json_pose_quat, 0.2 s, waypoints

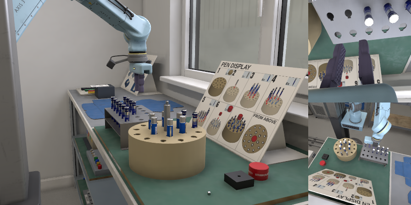R 338 -472 196, 0 -1 -100, 100 7 0, 23. Camera -627 -163 350, 92 -35 -20, -36 -93 0
{"arm": {"position": [0.338, -0.472, 0.196], "rotation": [0.000, 0.683, 0.730, -0.003], "gripper": 0.023}}

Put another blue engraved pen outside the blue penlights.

{"arm": {"position": [0.362, -0.462, 0.177], "rotation": [0.004, 0.703, 0.711, -0.002]}}
